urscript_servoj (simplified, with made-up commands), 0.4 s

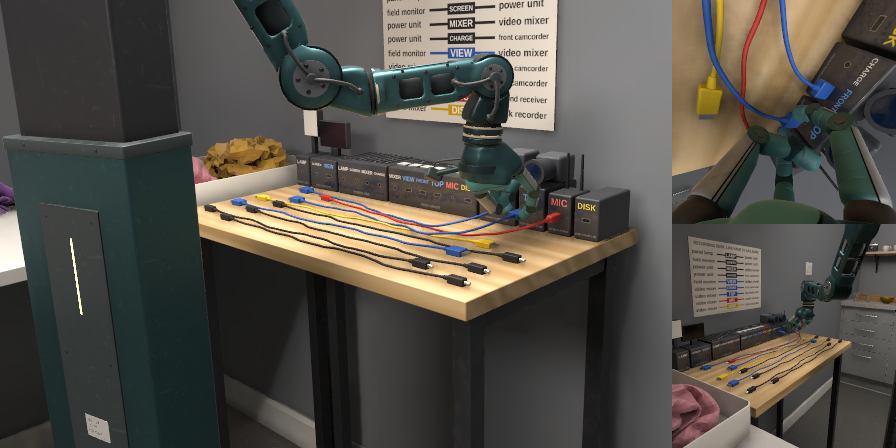R joints 51 21 74 -1 -100 -36, 419 -338 39, 57 -12 -81, 78 -23 58, 28, tips 0 30 106, 17 10 152, -15 9 152. Torso joints 773. Base. Camera -724 -786 355, 79 55 -26, 56 -83 -5
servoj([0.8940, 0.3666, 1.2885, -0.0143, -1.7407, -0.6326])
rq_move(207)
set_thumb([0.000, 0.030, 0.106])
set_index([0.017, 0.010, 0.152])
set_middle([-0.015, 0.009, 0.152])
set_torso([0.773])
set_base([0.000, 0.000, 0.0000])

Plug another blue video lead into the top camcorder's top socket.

servoj([0.8688, 0.3589, 1.2945, -0.0736, -1.6852, -0.6857])
rq_move(231)
set_index([0.007, 0.004, 0.147])
set_middle([-0.004, 0.002, 0.146])
set_base([0.000, 0.000, 0.0004])
